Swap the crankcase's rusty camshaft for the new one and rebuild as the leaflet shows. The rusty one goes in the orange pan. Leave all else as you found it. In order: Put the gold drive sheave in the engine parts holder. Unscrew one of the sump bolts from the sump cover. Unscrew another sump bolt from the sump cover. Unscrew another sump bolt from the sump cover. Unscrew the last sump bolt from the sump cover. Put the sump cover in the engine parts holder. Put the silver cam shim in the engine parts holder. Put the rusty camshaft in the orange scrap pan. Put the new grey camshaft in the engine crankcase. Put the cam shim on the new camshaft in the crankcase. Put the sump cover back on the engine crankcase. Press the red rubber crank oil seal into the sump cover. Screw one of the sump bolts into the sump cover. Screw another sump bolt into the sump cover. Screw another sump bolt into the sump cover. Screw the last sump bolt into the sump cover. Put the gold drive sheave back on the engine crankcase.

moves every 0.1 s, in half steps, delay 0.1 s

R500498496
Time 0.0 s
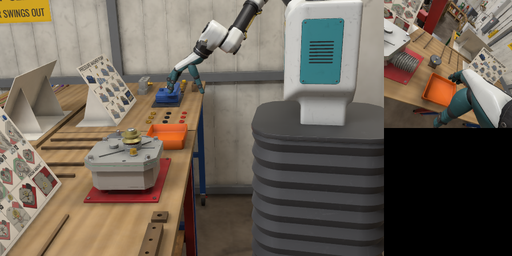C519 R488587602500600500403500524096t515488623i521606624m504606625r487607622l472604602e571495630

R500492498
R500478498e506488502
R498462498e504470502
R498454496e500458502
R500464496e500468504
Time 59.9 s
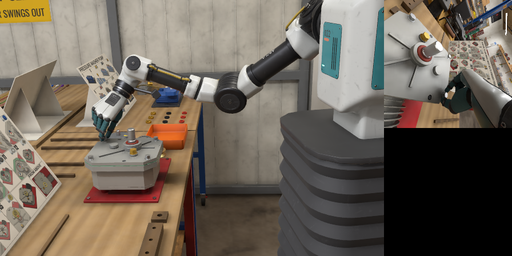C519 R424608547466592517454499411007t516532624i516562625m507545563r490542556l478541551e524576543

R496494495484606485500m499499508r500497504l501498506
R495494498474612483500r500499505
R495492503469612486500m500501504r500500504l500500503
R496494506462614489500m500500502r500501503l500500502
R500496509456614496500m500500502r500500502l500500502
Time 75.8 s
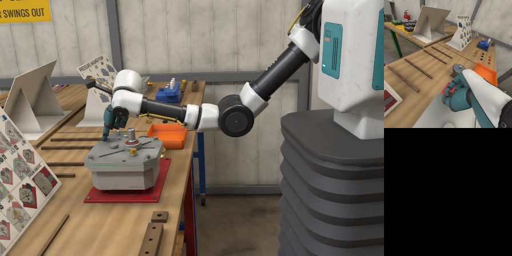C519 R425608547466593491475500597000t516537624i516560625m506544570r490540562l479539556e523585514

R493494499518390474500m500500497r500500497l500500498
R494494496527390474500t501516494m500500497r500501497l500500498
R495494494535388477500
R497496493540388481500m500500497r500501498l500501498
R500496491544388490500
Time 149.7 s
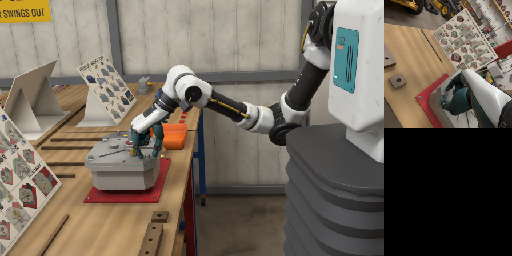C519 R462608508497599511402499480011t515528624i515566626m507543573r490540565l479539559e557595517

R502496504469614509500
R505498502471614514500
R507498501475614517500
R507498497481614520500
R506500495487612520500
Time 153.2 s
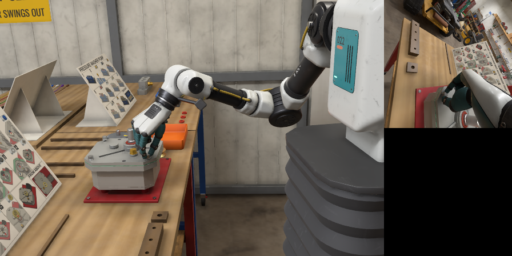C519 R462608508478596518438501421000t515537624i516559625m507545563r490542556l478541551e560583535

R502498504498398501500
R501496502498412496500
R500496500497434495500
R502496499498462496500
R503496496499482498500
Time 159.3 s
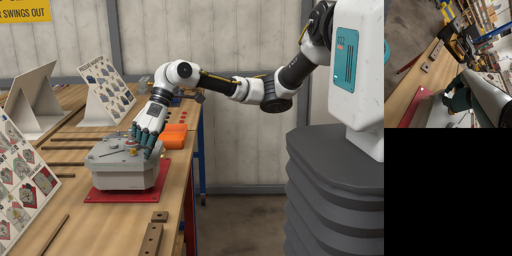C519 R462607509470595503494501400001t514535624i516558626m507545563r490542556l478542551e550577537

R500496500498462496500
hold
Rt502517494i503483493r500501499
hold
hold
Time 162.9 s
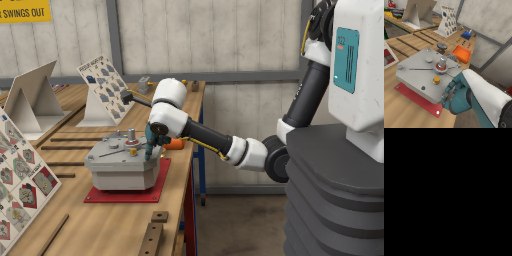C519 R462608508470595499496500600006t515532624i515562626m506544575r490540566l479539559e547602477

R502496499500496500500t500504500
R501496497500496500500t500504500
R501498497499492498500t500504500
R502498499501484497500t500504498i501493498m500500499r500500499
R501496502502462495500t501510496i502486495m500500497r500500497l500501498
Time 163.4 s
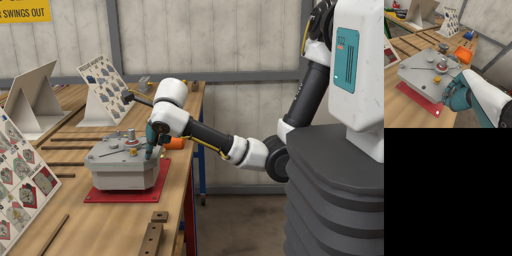C519 R462608508471596497492500600002t515536625i515562626m506544575r490540566l479539559e548602477

R499496503503438492500t502515494i504481493l501500497
R496496502506410486500i503483494m500500497r500500497l501500497
R496494500513392480500m500500497r500500497l501500498
R494494496521382479500m500500497r500500497l500500498
R495494494526378481500m500500497r500500497l500500498
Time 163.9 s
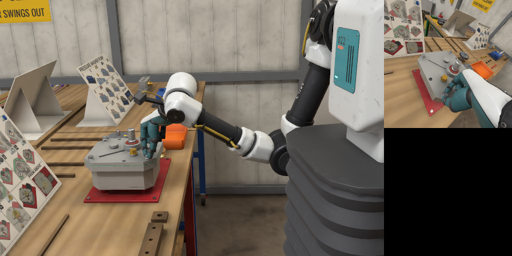C519 R462608509488599489432500573000t515537624i516559625m507544570r490540562l479539555e554602496

R497496490532378484500
R499496489535378490500m500500497r500501497l500501498
R502496490535378499500
R505496491532380507500m500500497r500501498l500501498
R507498492528380511500
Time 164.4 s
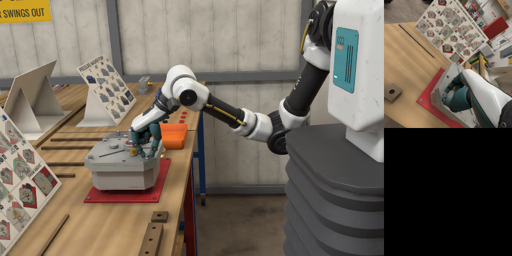C519 R462608509499599510401500490000t515536624i516559625m507544566r490541558l479540553e556597514

R508498494522380514500m500500497r500501499l500501499
R508498498512386512500
R507498501504392509500
R504498503500396504500r499501499
R504498503500398500500
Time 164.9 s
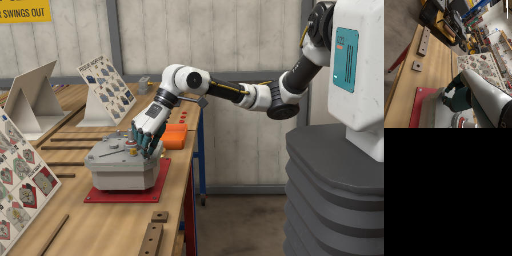C519 R462608509474596514453501412000t515536624i516559625m507544563r490542557l478541551e559580538

R501496502499412498500
R502496499498434496500
R501496497498462496500
hold
hold
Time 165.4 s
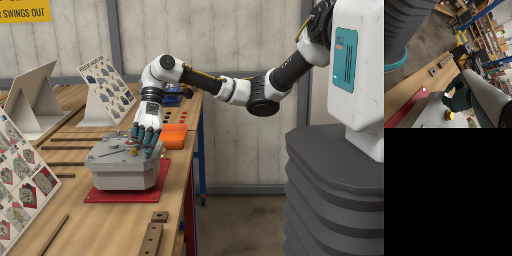C519 R462607509472596495515500401000t515536624i516558625m507544563r490543556l478541551e546578534

R504496498500500500500
hold
R503496496
Rt501511497i501491497
R503496496502500499500t500503499i500498499
R503496496500502500500t500499500i500502500
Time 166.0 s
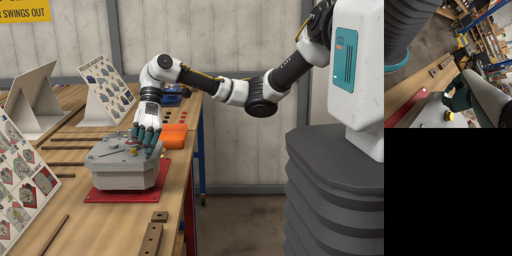C519 R462607509472596495517499402001t515535624i516558625m507544563r490543556l478541551e545578534

R503498496501510502500t500497500i500504500
R503498496500526504500t501496500i500505500
R503498496502554504500t500497500i499503500
R503496496502578504500t500497500m500500501r500500501l500500501
R503496492500592500500i500501500m500500504r500499502l500500503
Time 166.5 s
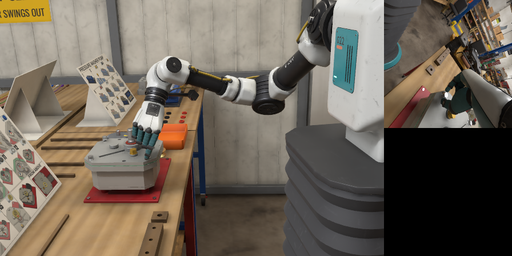C519 R462608509471596503493501400008t515530624i515563625m507544563r490543556l478541551e550577537

R500496491497600499500m500497506r500498506l500499503
R496496491495606494500t500499500i500501500m500499507r500499504l501498505
R493496495491610491500m500500504l501499503
R492496497483616488500m500500502r500500502l500500503
R495496498479616488500m499500502l500500502
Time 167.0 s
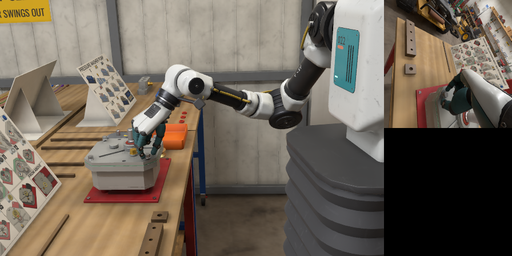C519 R462607508486597518420500440010t515529624i515565625m507543570r490541562l478540556e560587531

R496496502473616491500r500500502
R499496503469614495500m500500502r500500502l501500501
R500498504468614502500m500500502r500500502l501500501
R502498504469614509500m500501502
R505500502471616514500r500500501l500499501
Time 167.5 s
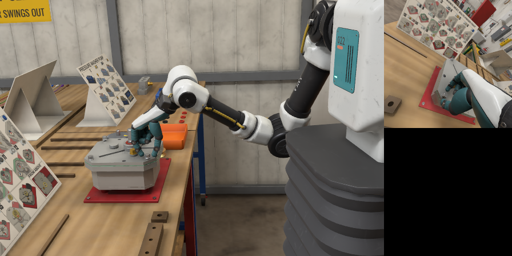C519 R462607509499600497405500531010t515529624i515565625m506542573r490541565l479540559e555599509

R506498499476616519500m500501501
R507500497483614519500
R506500495489610519500
R505498493495596513500
R503498492498576510500
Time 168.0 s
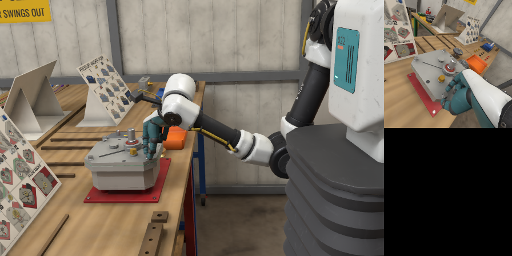C519 R463607509474596491470500595011t515529624i515565625m506543574r490541565l478539560e552603485

R502498495500546504500
hold
hold
hold
hold
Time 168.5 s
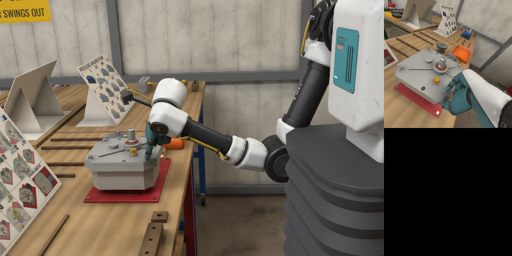C519 R463607508470595499497500600011t515529624i515565625m506543574r490541565l478539560e547602477

Rt500505500i500496500
R501496497500498500500
R501496497500496500500i500496500
Rt500504500i500496500
R501498497502496499500t500504500i501496500
R501498497502496499500t500504500i500501500
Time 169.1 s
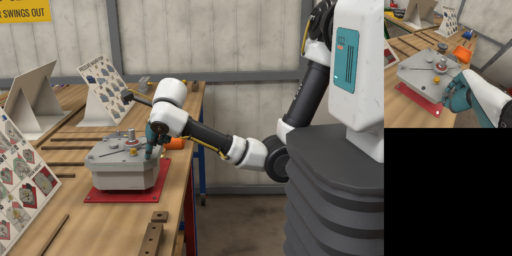C519 R463607508470596498495500600003t515535624i515561626m506543574r490541565l478539560e547602477

R501498497500492500500t500502499i500497499
R501498497499486498500t500508497i501490497m500500498r500500499l501501498
R500498500500462496500t501513495i503483494m500500497r500500497
R499496503502436490500t501515495i503482494m500500497l501500497
R496496502508410485500m500500497r500500497l501500497
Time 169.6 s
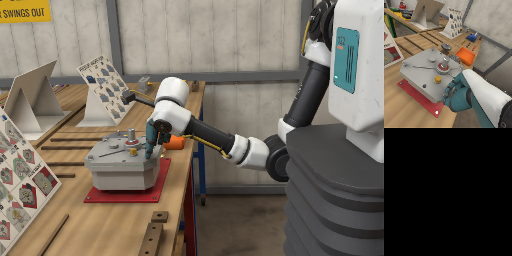C519 R462608508473596495483500599000t515537624i516560625m506544572r490541564l479540558e549602479

R496496500513390480500m500500497r500500497
R494496496521382479500t502515494m500500497l500500498
R495496494525380479500m500500497r500501497l500500498
R497496490532378484500
R499496489535380490500m500500497r500501497l500501498
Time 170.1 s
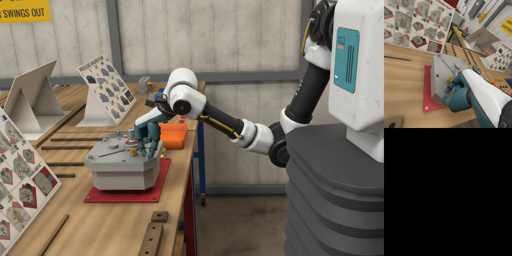C519 R462607509498600496408500540000t515536624i516559625m507544567r490541559l479540554e554600505

R502498490535380499500
R505498491533378504500m500500497r500501498l500501498
R508498494528380511500
R509498496520380513500
R508498498511384513500m500501499r500501499l500501499
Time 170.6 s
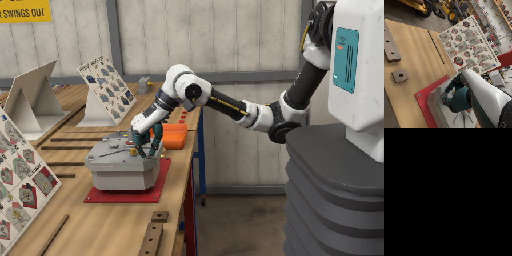C519 R462607508490598519413501451000t515536624i516559625m507544564r490542557l478541552e558592524

R506498499505392511500
R505498502503396505500
R502498504500398500500
R501496502498412496500
R500496500497434495500
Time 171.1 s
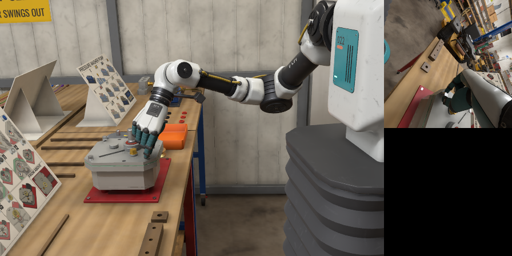C519 R462607509470595503494501400001t515536624i516559625m507545563r490543556l478542551e550577537

R501496497498462496500
R503496496499484498500
hold
hold
Rt501515495i502487495
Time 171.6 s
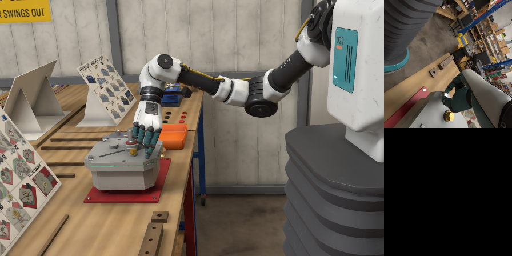C519 R462607509472596495517499401001t516536624i516558625m507545563r490543556l478542551e545578534

R503498496t501507498i501494498
R503498496501508502500t500499500i500501500
R503498496501522502500t500498500i500503500
R503498496502548504500t500496500i499505500
R502498495502574504500t500495500i499506500m500500502r500499502l500499501
R502496495501590502500m500501504r500498506l501498505
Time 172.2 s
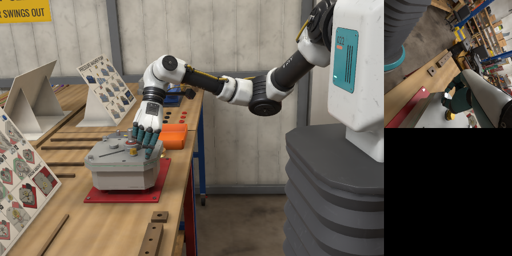C519 R462608509471596500502500400006t515532624i516561625m507545563r490543556l478542551e549577537

R500494491498600501500i500502500m500499505r500499505l500499504
R497494490496606495500m500498507r500499503l501498504
R494496492491610491500r500500502l501498503
R494496496485614487500m499500505l501499503
R493496499479616488500r500500502
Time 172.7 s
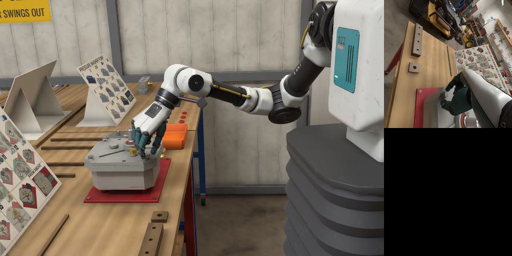C519 R463607508483597518428500430011t515528624i515566625m507543571r490541562l479539556e560586532

R496496502474616493500r500500502
R497498504471614496500m500500501l500500501
R500498504468614502500r500500502l500500501
R502496504468614507500
R505498502470614512500r500499501
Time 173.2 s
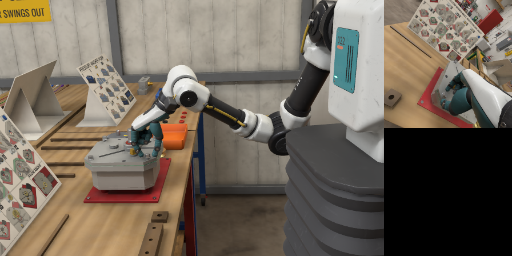C519 R462607508499600501402499519011t515528624i515566625m506543574r490541565l479539559e556599509

R506498499475614517500
R505498497483614519500
R506500495487614520500
R505498493494600516500
R503498492497584512500
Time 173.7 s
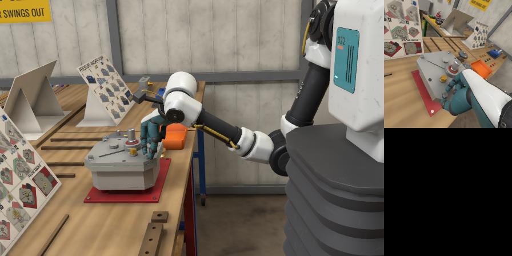C519 R462607509478597490458500591011t515528624i515566625m506543574r490540566l479539559e552603486

R502498495501554506500
R501498497
hold
hold
hold
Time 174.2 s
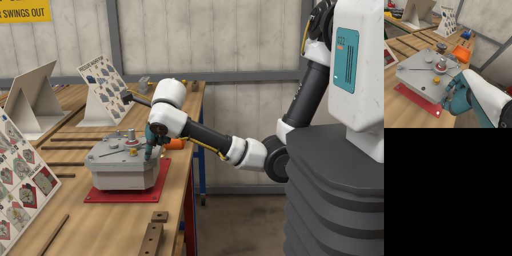C519 R462607508470595499497500600011t515528624i515566625m506543574r490540566l479539559e547602477

Rt500504500i500496500
R500496496500498500500
R501496497500496500500t500504500i500495500
Rt500504500i501495500
R502498499500496500500i500499500
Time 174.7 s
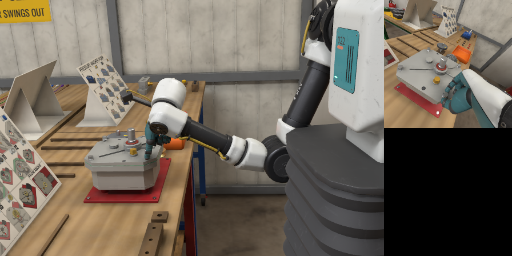C519 R462607508471596499496500600006t515532624i515562625m506543574r490540566l479539559e547602477

R501498497500496500500t500503500i500501500
R501498497499492498500t500504500
R501496497499484498500
R500496500500462496500t500504499i501493498
R499496503503438492500t501509496i502486495m500500497r500500497l500501498
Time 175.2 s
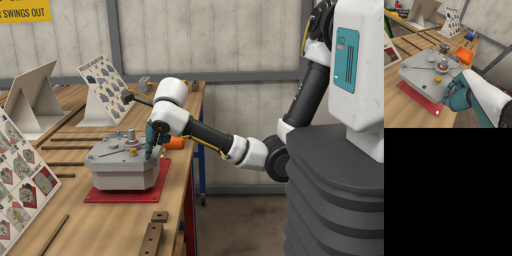C519 R462607508472596497489500599002t515536624i516562626m506544574r490540566l479539559e548602478

R499496503508410485500t501514494i503481493l501500497
R496496502513390480500t501515494i503483494m500500497r500500497l501501497
R496494497521382479500m500500497r500500497l501501498
R497494493526378481500i502485495m500500497l500500498
R498496492532380484500m500500497r500500497l500500498
